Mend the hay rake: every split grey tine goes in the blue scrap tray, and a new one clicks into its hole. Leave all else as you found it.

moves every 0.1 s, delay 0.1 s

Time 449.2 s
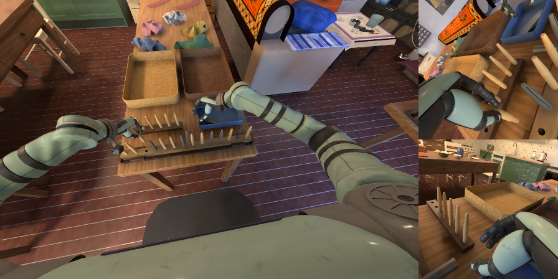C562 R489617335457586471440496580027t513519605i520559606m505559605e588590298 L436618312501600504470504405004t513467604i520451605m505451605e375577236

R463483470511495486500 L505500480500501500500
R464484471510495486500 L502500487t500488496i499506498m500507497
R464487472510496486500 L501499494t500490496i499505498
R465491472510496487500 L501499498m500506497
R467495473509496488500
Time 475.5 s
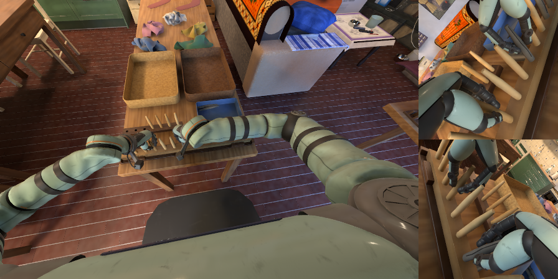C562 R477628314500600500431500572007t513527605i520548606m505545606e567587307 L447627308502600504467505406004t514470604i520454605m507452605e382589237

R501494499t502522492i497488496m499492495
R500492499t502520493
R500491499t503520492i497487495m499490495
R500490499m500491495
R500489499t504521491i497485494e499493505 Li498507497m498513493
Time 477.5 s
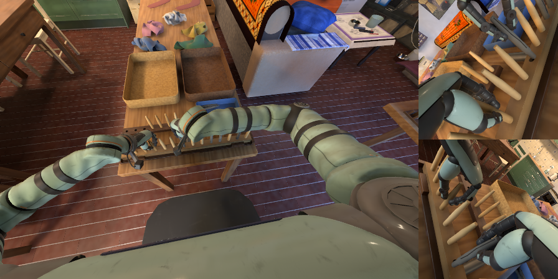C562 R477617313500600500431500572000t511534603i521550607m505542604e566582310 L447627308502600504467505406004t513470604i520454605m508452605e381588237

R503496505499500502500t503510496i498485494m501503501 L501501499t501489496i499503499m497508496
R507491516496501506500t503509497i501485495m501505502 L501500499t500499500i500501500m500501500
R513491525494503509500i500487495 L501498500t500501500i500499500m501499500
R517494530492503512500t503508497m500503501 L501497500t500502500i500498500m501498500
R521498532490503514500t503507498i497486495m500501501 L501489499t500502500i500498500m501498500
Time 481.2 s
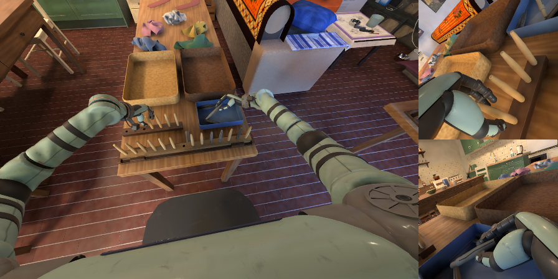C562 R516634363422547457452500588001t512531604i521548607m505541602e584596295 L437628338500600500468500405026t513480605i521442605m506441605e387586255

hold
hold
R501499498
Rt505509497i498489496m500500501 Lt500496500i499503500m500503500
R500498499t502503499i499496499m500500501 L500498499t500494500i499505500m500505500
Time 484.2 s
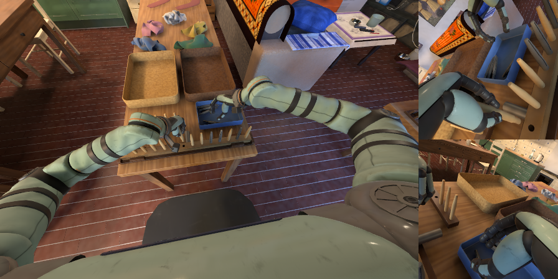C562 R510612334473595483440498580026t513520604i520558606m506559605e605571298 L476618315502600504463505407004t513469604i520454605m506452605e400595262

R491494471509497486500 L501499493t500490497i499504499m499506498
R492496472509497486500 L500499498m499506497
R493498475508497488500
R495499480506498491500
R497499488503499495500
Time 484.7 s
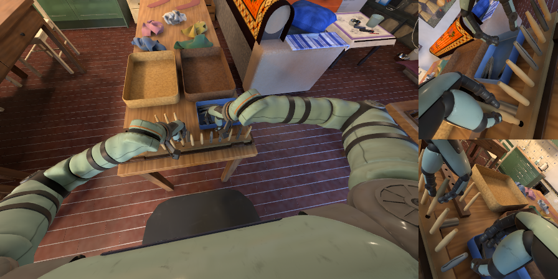C562 R507611321495600498436499577026t513520604i520558606m506559605e599571303 L476618313501600504462504408004t513470604i520453605m505452605e400595262

hold
hold
hold
hold
L500506498
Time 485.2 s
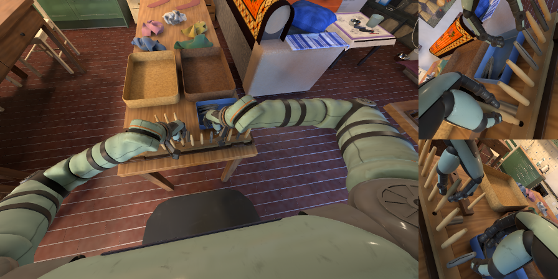C562 R506611318499600500436499576026t513520604i520558606m506559605e596571304 L476618313501600504462504408004t513470604i520453605m505452605e400595262

L501512497500500501500
L501509498
L500504499
hold
hold
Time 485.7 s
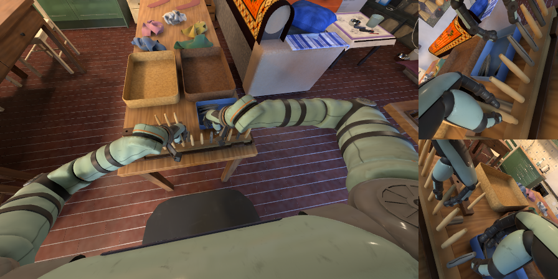C562 R506611318499600500436499576026t513520604i520558606m506559605e596571304 L476622313501600504462504408004t513470604i520453605m505452605e401597260

hold
R500511499500499499500 L500504499
R500523499 L500509499
R500527499500500500500 L500511499
R500527499 L500510499
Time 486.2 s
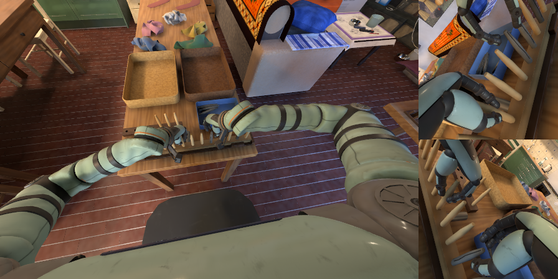C562 R506619318500600500435500576026t513520604i520558606m506559605e596577302 L476626313501600504462504408004t513470604i520453605m505452605e401598258

R500521499 L500506499
R500513499 Lt500489496i498506498
R500506499 L500498499t501487495i498507497m500507497
R499501499 L499494499t501486495m500508497
hold
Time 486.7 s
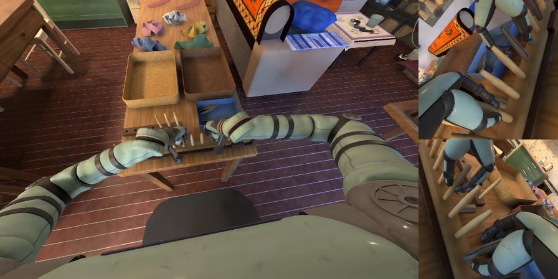C562 R507627318500600500435500576026t513520604i520558606m506559605e596581300 L476627313501600504462504408004t513469604i520453605m505451605e401599258

R500498499
L500496498t500486495
hold
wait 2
Rt500502500i500496500m500498500 Lt500484493i498509496m499510495
Rt500504500i500494500m500495500 Lt501482492i498510496m499511495
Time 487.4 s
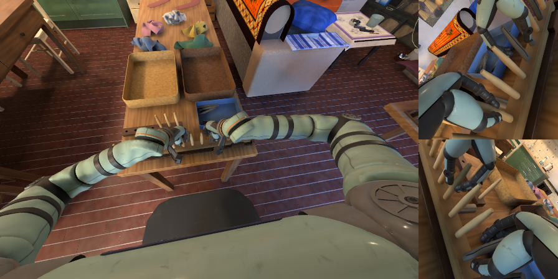C562 R506627318500600500435500576025t513520604i520558606m506559605e596581299 L476626312500600504462504408004t513469604i520453605m506452606e401598258

Rt500504500i500494500 Lt501481492
Rt500504500i500494500m500495500
Rt500503500i500494500m500495500 Lm499511494
Rt500503500i500494499m500495500
Rt500504500i500493499m500495500
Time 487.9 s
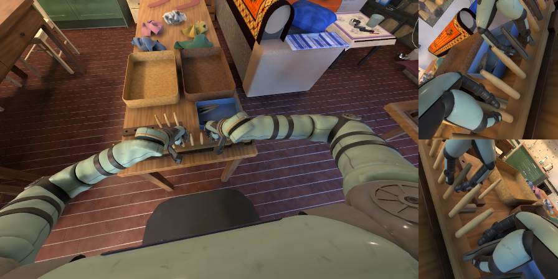C562 R506627318500600500435500576012t513526604i521549606m506551605e596581299 L476626312501600504462504408004t513469604i520454605m506452606e401598258

Rt500504500i499499499m500495500
Rt500504500m500495500
Rt500499500m500495500
Rt500504499i499495499m499498499
Rt501512496i499491498m499495497
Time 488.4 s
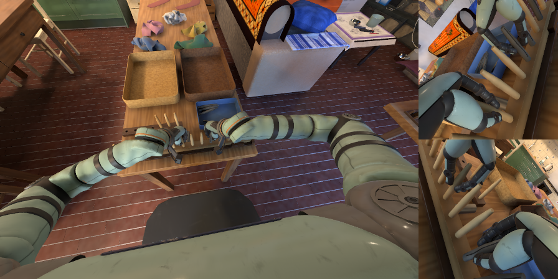C562 R506627318500600500435500576007t513527605i520549605m506546606e596581299 L476626312501600504462504408004t513469604i520454605m505452605e401598258

Rt501516495i498490497m499495496 L500498499
R500501498 L500501499
R499503498i498490497m500495498 L501504499
R499499499t502514495i498489496m500495498 L501503499
R499496499t502517494m500494498 Lt500483493i498508497m499509496
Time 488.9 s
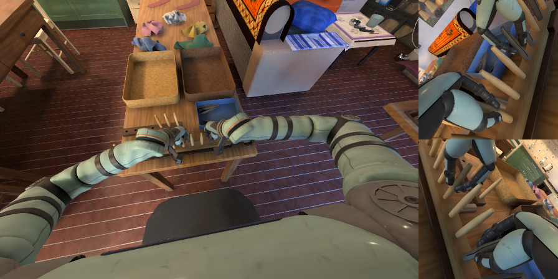C562 R506627319500600500435500576003t512530604i521547606m505545605e596581300 L476627313501600504462504408003t513469604i520454605m505452605e401599258

R499494499t503519492i496488495m499493496 L500502499t500481492i498509496m499510495
R499492498t503520492
R499490498t503521492i496486495m500492496
R499489499t503520492i497485494
R500489499t503519492i497483493
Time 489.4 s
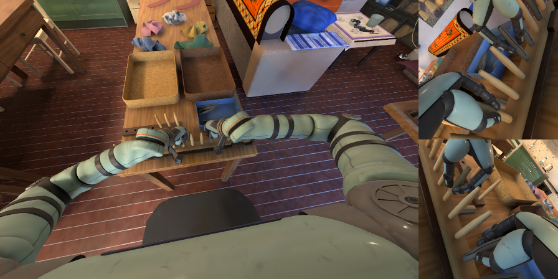C562 R506625318500600500435500576001t513532604i520549607m505543604e596581300 L477627313501600504462504408002t512469604i520456604m504452605e401599258

R500491499t501512495i497486494m499497498
R500490500t501512495m499498499 Li498506497m501512494
R500489500t503512496i494491497m499498499
Lm500510495
R500497499t503513495i495489496m500497499
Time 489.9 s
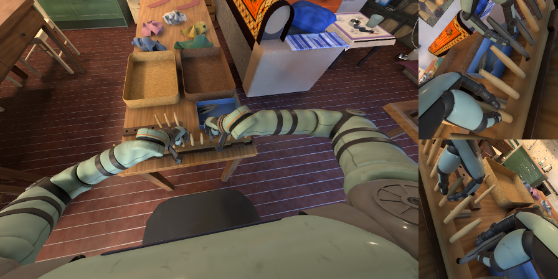C562 R506620318500600500435500576000t511533603i523548607m505540603e596578302 L476627313501600504462504408003t513469604i520455604m506452605e401599258

Ri495487495
Rt503513495 Lm500512494
R500499500
Rt502514494m500497498 Lm500511495
R501497504499501502500t502513495 Lt500491497i499503499m500506498
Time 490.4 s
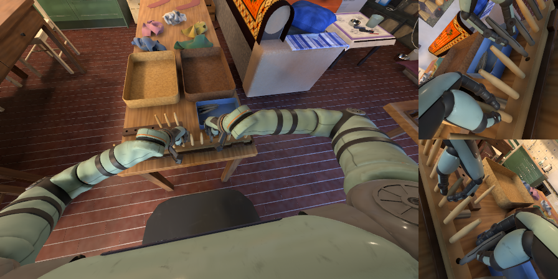C562 R506620318500600500435500576000t512534603i522549607m505540603e596578302 L476627313501600504462504408002t512469604i520456604m505451605e401599258

R501493513496501505500 L500500499t499500500i499500500m499500500
R502492521493501509500t502511496i496488496m500499500 L500498499t500501500i500499500m500499500
R503495527492502512500 L500497499t500501500i500498500m500498500
R504498528491503514500m500499500 L500489499t500502500i500498500
R504500526491503515500t501512496 L499476499t500502500i500498500m500498500
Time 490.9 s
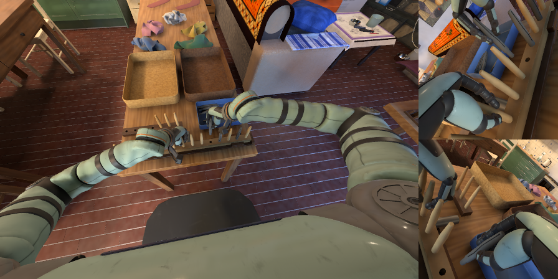C562 R507618328485598489437499578000t512533604i521550607m505539603e600575300 L477627312500600504462504408007t512471604i520453604m505449606e401599258

R505502524491503515500t501511496 L496467502500499500500t500509500i501490500m500492500
R506504523491503514500 L492465507t501508500i500489500m500493500
R506505523491503514500e502500498 L484473515499499500500i500492501
R505505522491504514500 L473489524498498500500
R505505521491504514500 L465499530
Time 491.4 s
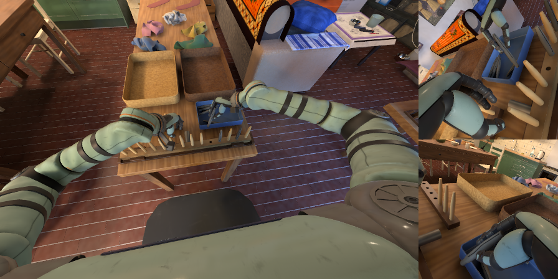C562 R509621343456585471443498582000t512533604i521550607m505539603e603575298 L469612319500600502464502407025t512479604i521442605m505442606e396590264

R505506521491503514500t500511496i498487496m500501501 L463502531499499500500
R505505522491503514500 L464502531499499501500
R505505521491503514500 L465501531500498501500
R505506521491503514500i496489496m500498499 L470502527500498500500
R505506521491503514500t503512496i495488496m500497498 L478503519
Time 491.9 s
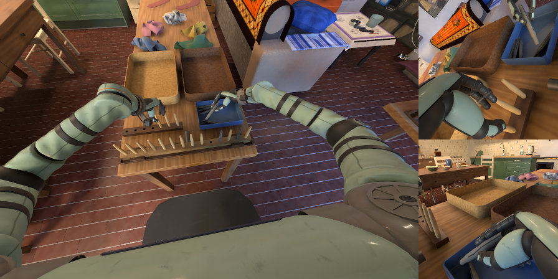C562 R511624355434564460448499585000t511533604i523548607m505540604e597585296 L450614336500600500466500406025t512480604i521442606m505442606e391584262

R504505519492503513500 L487502511
R503505515493503511500 L494500504
R502503510495502508500
hold
hold
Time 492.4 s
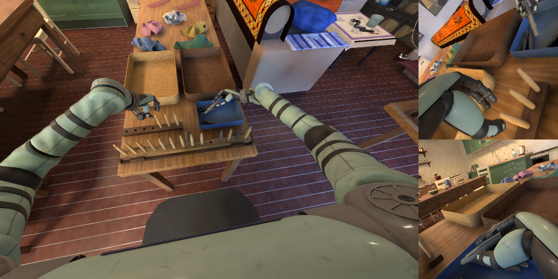C562 R512626362423547457451500587000t511533604i522549607m505539603e588591297 L446615339500600500466500406025t512480604i521442606m505442606e390584262

hold
R501506498 L501511499
R501514497 L501523499
R500517498500499500500 L501527499
R499515499 L500526498
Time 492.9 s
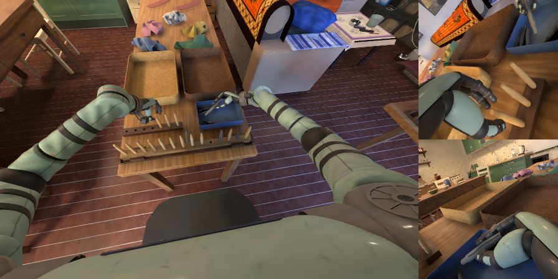C562 R512631362423547457451500587000t511533604i522549607m505539603e587592296 L447622340500600500466500406025t512480604i521442606m505442606e392586261

R500511499 L500520498500500500500
R500507498t501512496m500498500 L500513498
R500503498 L500505499
L500500499
hold
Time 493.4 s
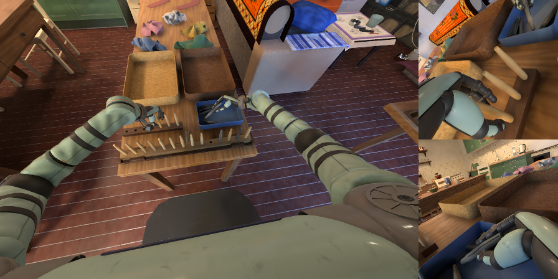C562 R512636362423547456450500587000t511533604i522549607m505539604e583595296 L447630339500600500466500406025t512480604i521442605m505442606e393591259

hold
Rt500506498i498494498m500499499 Lt500496500i499506500m500506500
Rt500500499i500499500m500500499
Rt500499500i500501500m500501500 Lt500496501i500506500m500506500
Rt500499500i499501500m500502501 Lt500496501i500506500m500506500
Rt500498500i500504500m500503501 Lt500496500i500506500m500506500
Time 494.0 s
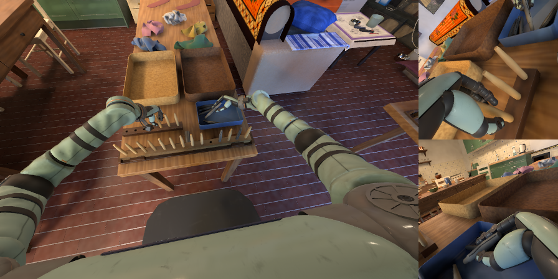C562 R512636362423547456450500587001t512531604i522550608m505539603e583595296 L447630339500600500466500406015t513476605i520448606m505448606e393591259

Rt500498500i500504500m500504501 Lt500494500i500506500m500506500
Rt500491500i500509498m500514501 Lt500493499i500507499m500506499
Rt501488500i499514497m500519501 Lt500498499i500504499m500501499
Rt501492500i498513495m501522501 Lt501493497i499504498m500503497
Ri499504498m501510501 Lt501486495i498505497m500506496
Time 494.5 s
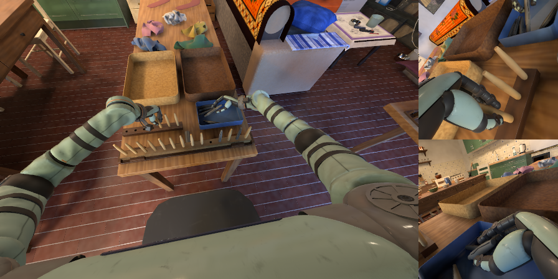C562 R512636362423547456450500587023t512522604i521560606m505555604e583595296 L447630339500600500466500406006t512473605i521455606m505453606e393591259

Ri499497500m501501501 Lt502485495
Ri500495501 Lt501489496i499504498m500505498
R500492499502500498500m500497500 L500491499t501489497
R500481498505499493500 L500478499i499505499m499506498
R502474494507498490500i500499500 L504471491500501500500i498506498m499507497
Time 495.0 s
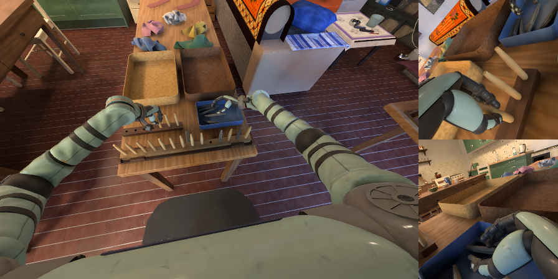C562 R512635362424548457450500587027t512520604i520560605m506559605e584594296 L447629339500600500466500406005t513471604i520454605m506453605e393590259

R503472488508498488500e531474503 L509472477
R504474482509498486500e532470503 L520479473501502500500t502488496
R506479477509498486500e530470500 L535488478t502486495i498507497m500507496
R507482475509498486500 L546495486500502499500t502485494m500508496
R508483475509497486500 L550499493500503499500
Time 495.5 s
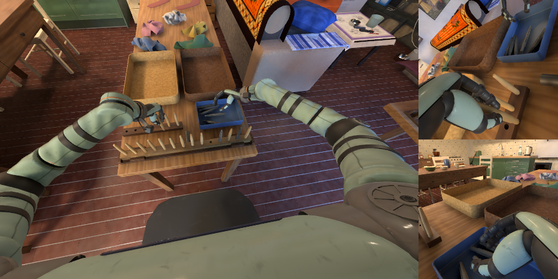C562 R515622354442573465447498585026t512520604i520559605m506559605e604576297 L458617330500600501464501407004t513471604i520455605m505453605e395589262

R507483474509497486500 L552499497
R507483474509498486500 L552499498501502500500e540512522
R507483474509498486500 L552499498501502500500
R506484473509497485500 L551498497501502499500
R506486473509497485500 L548498494501502499500
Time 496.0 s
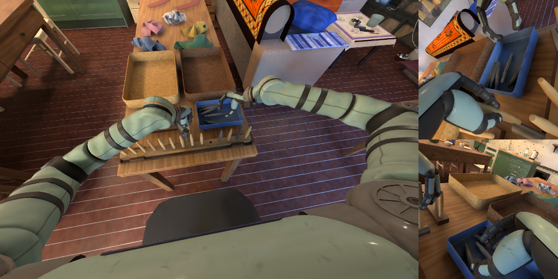C562 R519615342462590477444497583026t512520604i520559605m506559605e611564295 L484618329500600502461502408004t513471604i520454605m506453605e411594272

R506489473508497486500 L543499490501502499500
R506492473508498486500 L533499484501502499500
R506495472509498485500 L519499478501502499500
R505497474509498486500 L508500478
R504500479507498489500 L502500483
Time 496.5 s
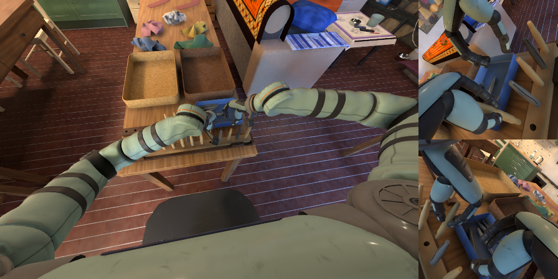C562 R524611327488599493440498580026t512520604i520559605m506559605e614558294 L504618322501600503457503410004t513470604i520454605m506453605e426597276

R502500486504498493500 L501499490
R501500493 L500499496
R500499498500500499500
hold
hold
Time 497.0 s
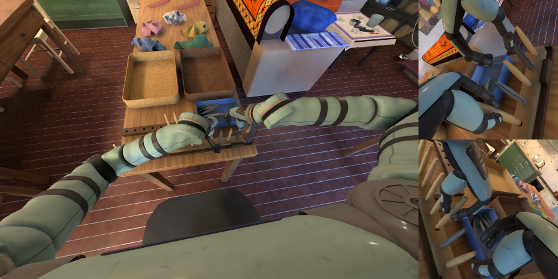C562 R526611322499600501438499579026t512520604i520559605m506559605e614558294 L506619318502600503457504410004t513470604i520454605m506453605e427599274

hold
hold
L499499498
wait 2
L499498499
hold
L499498499501500500500
L500500499502500501500
L500502500504500502500
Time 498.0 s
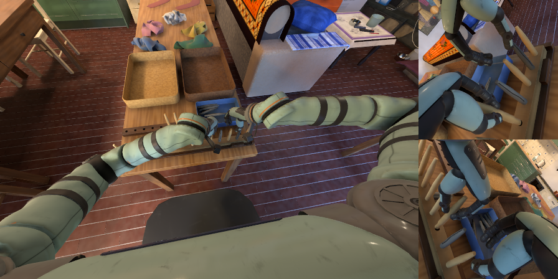C562 R526611322500600500438499579026t512520604i520559605m506559605e614558294 L505619318501600504457504410004t513470604i520454605m506453605e427599274

L500505500504500502500
L500507499
L499506499
L499504499
hold
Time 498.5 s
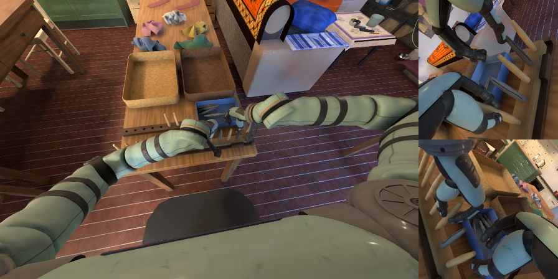C562 R526611322500600500438499579026t512520604i520559605m506559605e614558294 L506622318499600508457507410004t513470604i520454605m506453605e427600273

hold
hold
L500504499t501486495m499509495
L499509499
L499510499
L499509499
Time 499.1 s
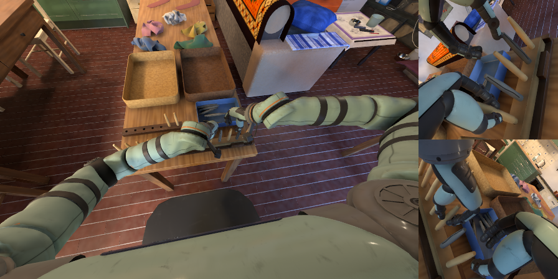C562 R526611322500600500438499579026t512520604i520559605m506559605e614558294 L506626318499600508457507410004t513471604i520455605m506453605e426601272

L500506499
hold
L499499499
L499495499
hold
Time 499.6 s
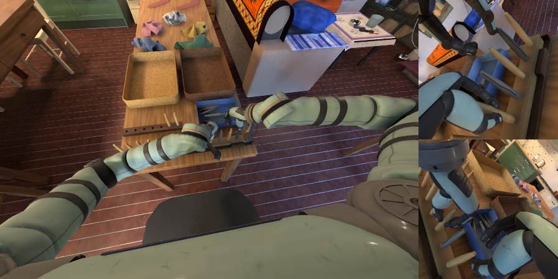C562 R526611322500600500438499579026t512520604i520559605m506559605e614558295 L506627318499600508457507410004t513471604i520455605m506453605e426602272

hold
L499496498
hold
Li499506498
Lt501490497i499505499m499507497
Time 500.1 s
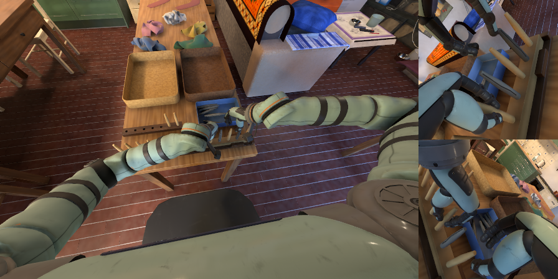C562 R526611322500600500438499579026t512520604i520559605m506559605e614558294 L506626318499600508457507410004t513471604i520454605m506453605e426602272

Lt500496499i500502499m500502499
L499498499t500501500i499500500m500499500
L499499499t500501500i499499500m500498500
L499498499t500502500i499498500m500498500
L499487498t500502500i500498500m500498500
L499474498499500500500t500505499i500493499m500493499e503492510
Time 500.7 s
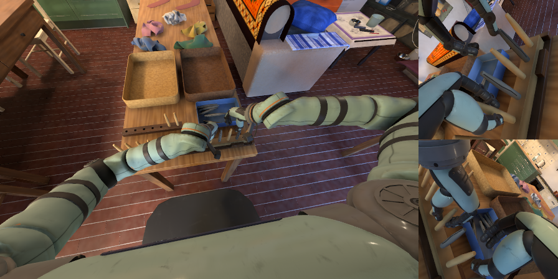C562 R526611322500600500438499579026t512520604i520559605m506559605e614558294 L505625318499600508457507410010t513473604i520452606m506450606e427601272

L497464499498499500500t500507500i500488499m500491500e504488513
R497499498 L493462499498499500500t500505500i500490499
R486500496 L482476496497500500500i500495500
R475503494500499499500 L471494494496499500500m499499500
R475512495 L476512496497499500500
